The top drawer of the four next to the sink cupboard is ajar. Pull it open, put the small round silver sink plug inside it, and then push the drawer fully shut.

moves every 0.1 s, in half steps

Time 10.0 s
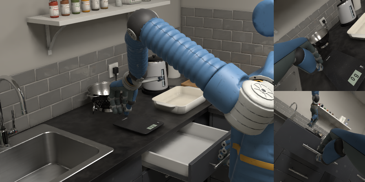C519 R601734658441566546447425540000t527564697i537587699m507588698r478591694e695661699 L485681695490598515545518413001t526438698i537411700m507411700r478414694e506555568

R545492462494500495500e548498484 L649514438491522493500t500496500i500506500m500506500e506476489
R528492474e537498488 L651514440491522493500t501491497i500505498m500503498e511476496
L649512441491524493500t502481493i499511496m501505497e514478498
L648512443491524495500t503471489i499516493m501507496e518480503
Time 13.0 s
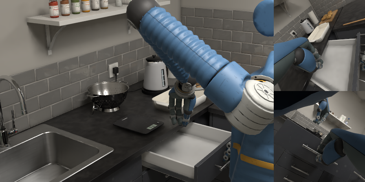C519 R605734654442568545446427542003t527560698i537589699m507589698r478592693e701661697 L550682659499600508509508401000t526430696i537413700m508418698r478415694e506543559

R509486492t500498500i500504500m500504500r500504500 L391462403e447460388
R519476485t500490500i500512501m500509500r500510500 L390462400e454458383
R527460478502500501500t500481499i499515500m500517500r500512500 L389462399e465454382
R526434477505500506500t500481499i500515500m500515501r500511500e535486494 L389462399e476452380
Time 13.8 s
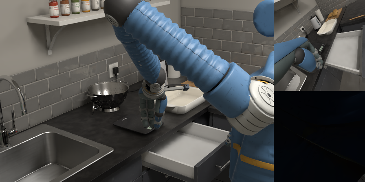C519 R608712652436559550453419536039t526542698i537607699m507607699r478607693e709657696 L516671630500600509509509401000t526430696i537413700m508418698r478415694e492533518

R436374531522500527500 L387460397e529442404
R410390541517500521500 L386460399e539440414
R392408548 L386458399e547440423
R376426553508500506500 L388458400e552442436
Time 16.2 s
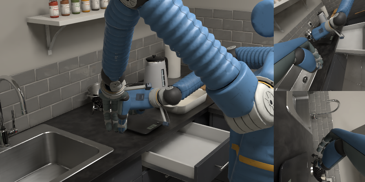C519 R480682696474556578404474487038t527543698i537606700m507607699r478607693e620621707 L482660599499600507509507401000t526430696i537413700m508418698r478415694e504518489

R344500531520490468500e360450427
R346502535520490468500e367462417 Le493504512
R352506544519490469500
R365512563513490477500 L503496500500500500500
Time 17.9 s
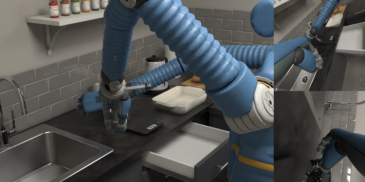C519 R440692728482550585402500480038t527543698i537607700m507607699r478607693e584611682 L482660599500600507509507401000t526430696i537413700m508418698r478415694e504517488

R507496501
R509496502 L506496502
hold
hold
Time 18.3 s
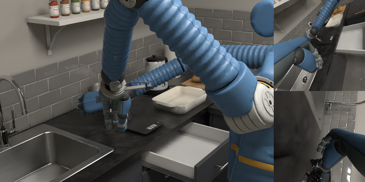C519 R440692728482550585402500480038t527543698i537607700m507607699r478607693e584611682 L482660599500600507509507401000t526430696i537413700m508418698r478415694e504517489

hold
hold
R503500512t500501500i500499500m500499500r500499500
R500506526500498500500t500504500i500496500m500496500r500496500
R499512544
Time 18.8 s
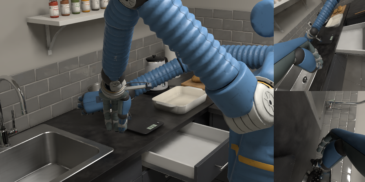C519 R440693729482550585402500480036t527544698i537605700m507606699r478606693e584611682 L482660599500600507509507401000t526430696i537413700m508418698r478415694e504517489

R496516555500496500500t500504500i500496500m500496500r500496500
R496518558i500499500m500499500e476530466
R497516556t500508498i500496499m500498499e475530463
R497510546500496503500t500501500i500499500m500499500e476528466
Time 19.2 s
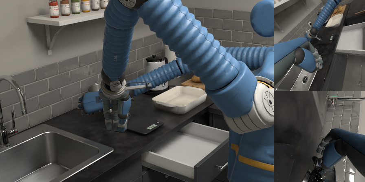C519 R438696738482550585402501479027t527549698i537602699m507602699r478602693e582614679 L482660600499600507509507401000t526430696i537413700m508418698r478415694e504517489

R499506534t500505499i500496499m500498500e480532470
R501502521t500498500i500501500m500501500
Rt500504499i500498499m500499499
Rt500497501i500502501m500500501
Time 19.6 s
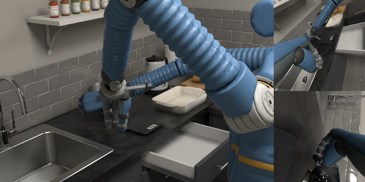C519 R437697742480550584403500477023t527551697i537600699m507602699r478602693e581615678 L482660600500600507509507401000t526430696i537413700m508418698r478415694e504517488

Rt500497501m500500501
Rt500495502
Rt500498501
hold
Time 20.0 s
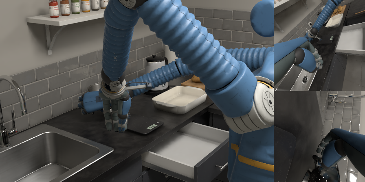C519 R437697742480550584403500477027t527548698i537601700m507601700r478602693e581616678 L482660600500600507509507401000t526430696i537413700m508418698r478415694e504517488

hold
Rt500506500i500496500m500495500r500497500
R508498499t500507500i500495500r500496500
Ri500495500m500495500r500496500
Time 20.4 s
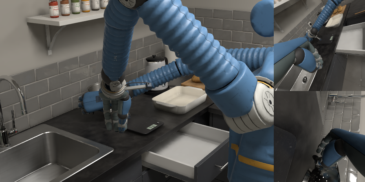C519 R437697743480550584403500477020t526552698i537598700m507598700r478600693e581616678 L482660600500600507509507401000t526430696i537413700m508418698r478415694e504517489

Rt500506500i500495500m500495500r500496500
Rt500506500i500495500m500495500r500496500
Ri500494500m500494500r500496500
Rt500506500i500494500m500494500r500496500
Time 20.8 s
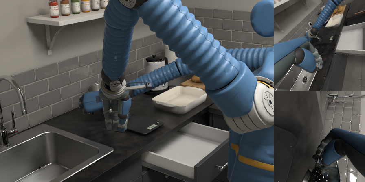C519 R437697743480550584403500477007t526558699i537592700m507592700r478595693e582616678 L482660600500600507509507401000t526430696i537413700m508418698r478415694e504517489

Rt500500499i500494500m500494500r500496500
Rm500500499r500496500
R507498501t501508497i500496498m500499498r500491500
R509496502t501516496i500495498m500499499
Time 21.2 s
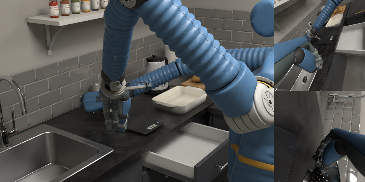C519 R437697743480550584403500477004t526558698i537587700m507589699r478589693e581616678 L482660600500600507509507401000t526430696i537413700m508418698r478415694e504517489

R510496500t502520494i499494497m500496498
R510496500t502517495i499492497m500495498
R510498500m500494497
R510496500
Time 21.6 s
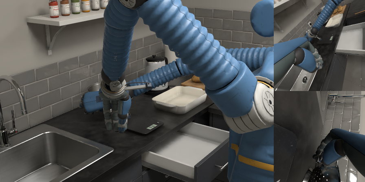C519 R438697743480550584403499477002t526562698i537589700m507590699r478584693e582615678 L482660600500600507509507401000t526430696i537413700m508418698r478415694e504517489

R510496500m501494498
R510496500
hold
hold
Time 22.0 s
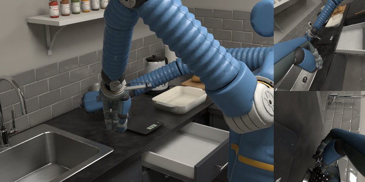C519 R438697743480550584403499477002t526562698i537589700m507589700r478584693e582615679 L482660600500600507509507401000t526430696i537413700m508418698r478415694e504517488

hold
R507496498
R505496491
R500494480
R496488466
R493482454
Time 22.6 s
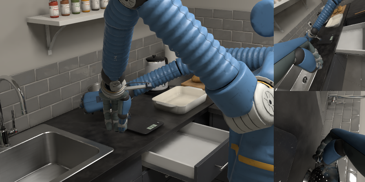C519 R437697741480550584403499477002t526562698i537589700m507589700r478584693e582615679 L482660600500600507509507401000t526430696i537413700m508418698r478415694e504517489

R494472442
R498466430
R504460427
R505458425e490476490
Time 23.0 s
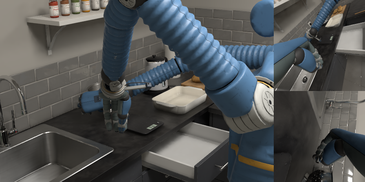C519 R436693731479550584403499477002t526562698i537589700m507589700r478584693e581610679 L482660599500600507509507401000t526430696i537413700m508418698r478415694e504517489

R507460432e490480490
R507466442e487488487
R505476461
R504486478
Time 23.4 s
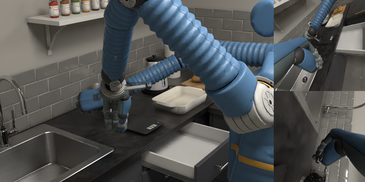C519 R436687722479549584403499477002t526562698i537589700m507589700r478584693e581605679 L482660600500600507509507401000t526430696i537413700m508418698r478415694e504517489

hold
hold
hold
hold
R524486486
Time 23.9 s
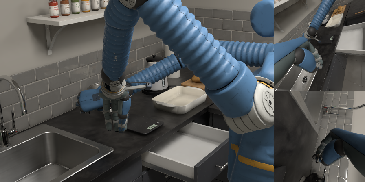C519 R436687721480550584403500477002t526562698i537589700m507589700r478584693e581604679 L482660600500600507509507401000t526430696i537413700m508418698r478415694e504517489

R544474469
R570460453494504498500e527458534
R589454440488508493500e535444537
R605450437479516488500t501515495i500490496e539436535
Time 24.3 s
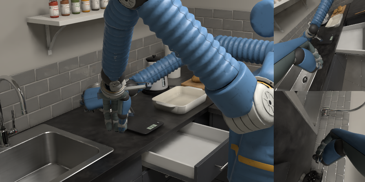C519 R444683715480551583403499478002t526562698i537589700m507589700r478584693e587598685 L482660600500600507509507401000t526430696i537413700m508418698r478415694e504517489

R619452435474520485500e538434532
R629456438469522481500e547432534
R637464444468524480500e551440535
R644474452468524480500e556446536
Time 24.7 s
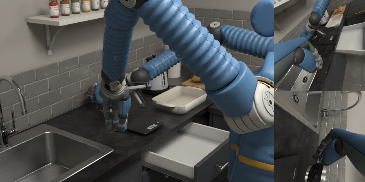C519 R463677705491564576401502486002t526562698i537589700m507589700r478583693e596586693 L482660599500600507509507401000t526430696i537413700m508418698r478415694e503517489

R646482459468526480500e559456535
R648490466468526480500e560468537
R650492470466526479500e566474539
R652496474466526479500e569480538
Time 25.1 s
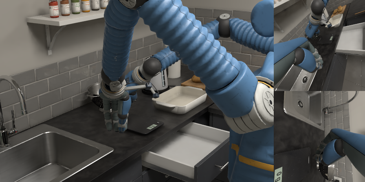C519 R485675698504576565400509496002t526562698i537589700m507590700r478583693e608580700 L482660600500600507509507401000t526430696i537413700m508418698r478415694e503518489

R652498476465526480500e573486539
R651498475465526480500e579486538 L503498500
R652500476466524479500e580492537
R652500476468524480500e581498535
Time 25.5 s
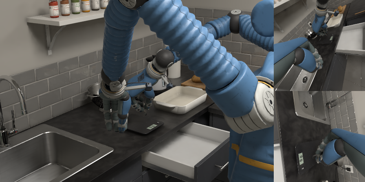C519 R509676694517585549402517505002t526562698i537589700m507590700r478583693e622577707 L482660600500600507509507401000t526430696i537413700m508418698r478415694e503518489

R652500476468524480500
R652502476468524480500
R652502476466524479500
R652502476466524479500e599510529
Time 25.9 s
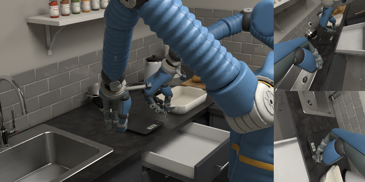C519 R533677689529590531404526512002t526562698i537589700m507590700r478583693e638576713 L482660600500600507509507401000t526430696i537413700m508418698r478415694e503518489

R652502476465524480500e602518526
R652508476465524480500e606526524
R652516476465524480500e607530519
R647534477468522480500e602538516
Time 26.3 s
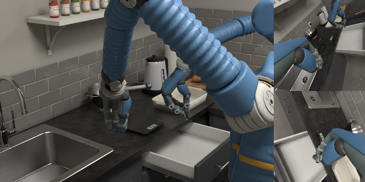C519 R556678685539592511409537518002t526562698i537589700m507590700r478583693e657579717 L482660600500600507509507401000t526430696i537413700m508418698r478415694e503518489

R638554478468522480500
R623580479471520482500
R604604480477516484500
R579624483
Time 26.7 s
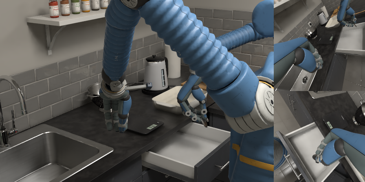C519 R576689681546588492414547520002t526562698i537589700m507590700r478583693e672587718 L482660600499600507509507401000t526430696i537413700m508418698r478415694e503518489

R557638486e508564506
R534640489497502498500e488562506
R522636492e476560504
R512620491e470556502
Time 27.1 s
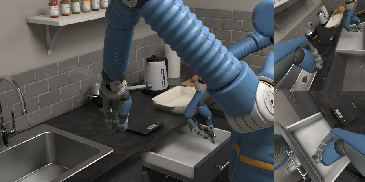C519 R583710679549586488416551520002t526562698i537589700m507590700r478583693e673596719 L482660600499600507509507401000t526430696i537413700m508418698r478415694e503518489

R508604493e473550502
R505580494e480542500
R504558495t501514496m500493497
R502534497
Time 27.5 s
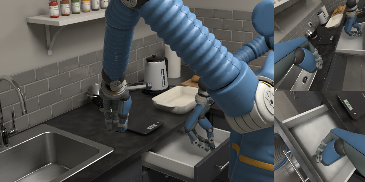C519 R584725678549586488416551520002t526562698i537589700m507589700r478583693e670602720 L482660600499600507509507401000t526430696i537413700m508418698r478415694e503518489

hold
hold
R500498497502500501500
R500498497
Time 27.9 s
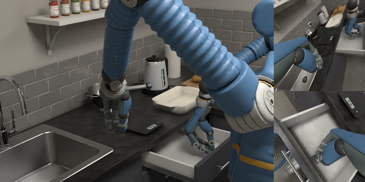C519 R584727678548587488416550520002t526561698i537589699m507589700r478583693e670603720 L482660600499600507509507401000t526430696i537413700m508418698r478415694e503518489

hold
Rt501511497i500493498m500495498
R501498498t500504499i500498499m500498499
R501500498t500499500i500501500m500501500r500501500
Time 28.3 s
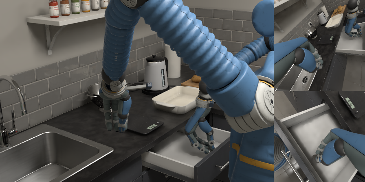C519 R584727678549587488416550521002t526561698i537589700m507589700r478583693e669603720 L482660600499600507509507401000t526430696i537413700m508418698r478415694e503518489

R500500497t500498500i500502500m500502500r500503500
R498500499t500497500i500503500m500504500r500504500
R496498499t500496500i500504500m500505500r500505500
R492498501t500487500i500512500m500511500r500511499
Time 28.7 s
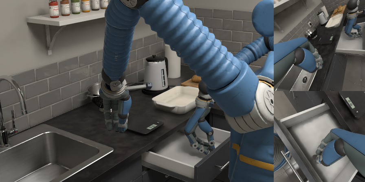C519 R584728678549587488416550521009t526558698i537593700m507593700r478587693e669603720 L482660600499600507509507401000t526430696i537413700m508418698r478415694e503518489

R487496500t500477500i500517500m500515499r500518500
R483494502t500475500i500518500m501515499r500523501
R478490503t500483500i500516500m501510500
R476482504500500503500t500493500m500511501r500514500
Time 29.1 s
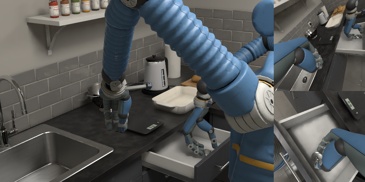C519 R581728679549587488416550520053t526533698i537613700m507610699r478611694e667603720 L482660600499600507509507401000t526430696i537413700m508418698r478415694e503518489

R480456502507504513500t500499500r500508500
R484428498514506528500
R487402497519510540500e591482497
R484392498521510544500e598486495
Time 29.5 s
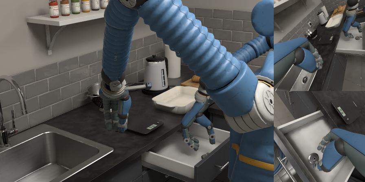C519 R578720680538592492412539525060t526532698i537618700m507618700r478618694e673600719 L482660600500600507509507401000t526430696i537413700m508418698r478415694e503518489

R472402504523512546500e581498494
R460422509521510544500
R455444516521510544500
R458460521520510543500
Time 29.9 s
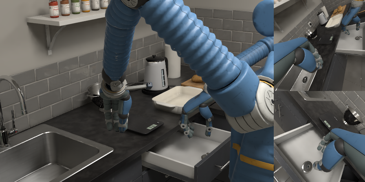C519 R571707682514599503407512534060t526532698i537618700m507618700r478618694e685601718 L482660600499600507509507401000t526430696i537413700m508418698r478415694e503518489

R472474516514508531500
R485484509508504519500
hold
hold
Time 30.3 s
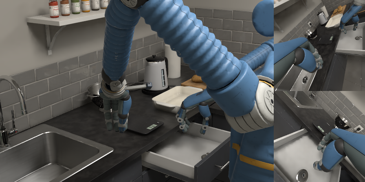C519 R567704685500600509407497538060t526532698i537618700m507618700r478618694e690603717 L482660600499600507509507401000t526430696i537413700m508418698r478415694e503518489

hold
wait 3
R501498496
R499498494
hold
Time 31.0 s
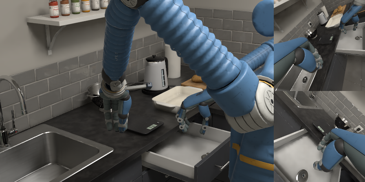C519 R567704684500600509407497538060t526532698i537618700m507618700r478618694e690603717 L482660600499600507509507401000t526430696i537413700m508418698r478415694e503518489

hold
hold
hold
R495492504506504515500t500507500i500492500m500492500r500492500
R489488507514506528500i500488500m500488500r500488500
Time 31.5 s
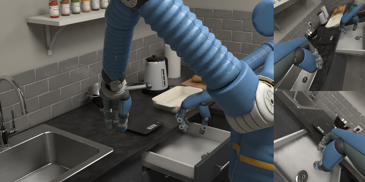C519 R566704685497599510408494538053t526535698i537614700m507614700r478615694e690603717 L482660600499600507509507401000t526430696i537413700m508418698r478415694e503518489

R490488510519510540500t500507500m500494500
R494492505523510546500t500505500m500495500
R501494498522510547500t500504500e534564486
R509496492523510548500t500504500
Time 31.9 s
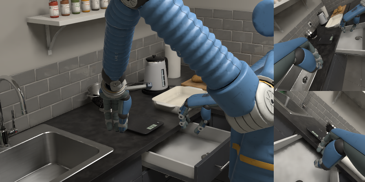C519 R563702687475594522415468541039t526541698i537606700m507607700r478607694e695610716 L482660600500600507509507401000t526430696i537413700m508418698r478415694e503518489

R518496483522510547500t500503499i500498499m500498499
R528496476522510547500t500502500i499500500m500500499
R537496465522510547500
R547496458523510546500
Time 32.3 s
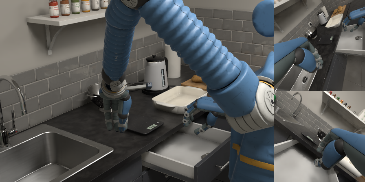C519 R566701685454582535429443540036t527544698i536606700m507606699r478607694e700621713 L482660600500600507509507401000t526430696i537413700m508418698r478415694e503518489

R558496448523512546500
R571494441523512546500i501500500e485592481
R586492428523512546500e484600475
R602492414520510543500e487604467
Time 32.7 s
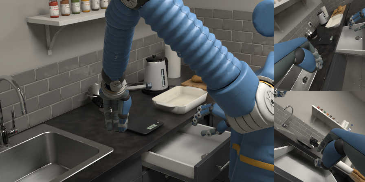C519 R575699678440565546446424536036t527544698i537606700m507606699r478606694e698634710 L482660600500600507509507401000t526430696i537413700m508418698r478415694e503518489

R613490406514508531500e500588467
R619486402e514566468
R620490403e526550470
R618500404e527546468
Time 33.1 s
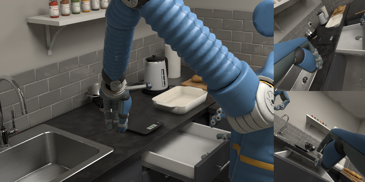C519 R594697662433553552458415532036t527544698i537606700m507606699r478606694e700646705 L482659600500600507509507401000t526430696i537413700m508418698r478415694e503518489

R610526411e520554465
R601556419e513564460
R579590437496500495500e526564454
R557618453493500492500e543560447
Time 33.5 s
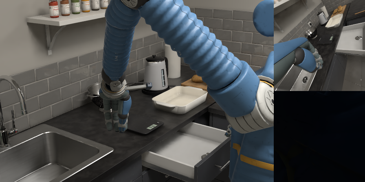C519 R608703652433553552458415533036t527544698i537606700m507606699r478606694e703656699 L482660600500600507509507401000t526430696i537413700m508418698r478415694e503518490

R534632473491500488500e552550446
R514634488491500488500e533542457
R492616507491500488500e508528476
R473594522e488518493
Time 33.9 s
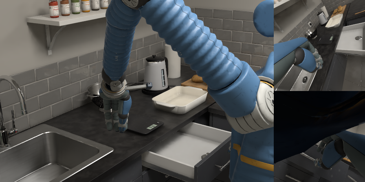C519 R611726649435557550455418536036t527544698i537606700m507606699r478606694e708664691 L482659600499600507509507401000t526430696i537413700m508418698r478415694e503518490

R462566529496500492500
R464546527
R474526518
hold
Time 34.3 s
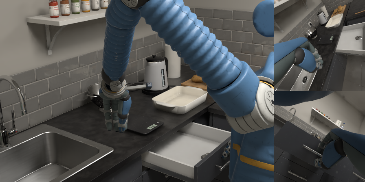C519 R606734653436559549453420537036t527544698i537606700m507605699r478606694e705666692 L482660600499600507509507401000t526430696i537413700m508418698r478415694e503518490

R496502502
Rm500501501
hold
hold
Rt500506500i500495500m500496501r500495500
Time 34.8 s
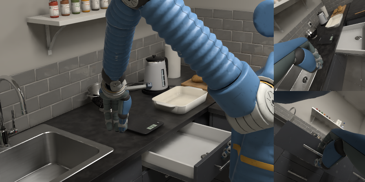C519 R605734654437560550453420537036t527544698i537606700m507605699r478606694e705666692 L482660600499600507509507401000t526430696i537413700m508418698r478415694e503518490

hold
Rt500506500i500495500m500495500r500495500
Rt500505500i500495500m500494500r500495500
Rt500505500i500495500m500494500r500495500
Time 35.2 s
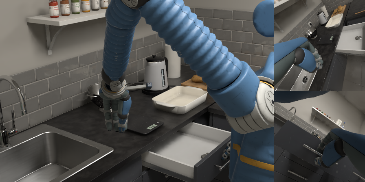C519 R605734654437560549453420537021t527551698i537599700m507598700r478599694e704666692 L482660600499600507509507401000t526430696i537413700m508418698r478415694e503518490

Rt500505500i500495500m500495500r500495500
Rt499505500i500495500m500494500r500495500
Rt499505500i500495500m500494500r500495500
Rt500505500i500495500m500494500r500495500
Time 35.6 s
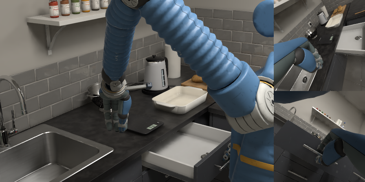C519 R605734654437560549453420537009t526557698i537593700m507591700r478594694e705666692 L482660600499600507509507401000t526430696i537413700m508418698r478415694e503518490

Rt500505500i500494500m500499500r500500499
Rt500505500i500497500m500500499r500501499
Rt500505499i500500499
Rt500503499i499496499m500497499
R501498498t501511496i499490497m500494498r500499500
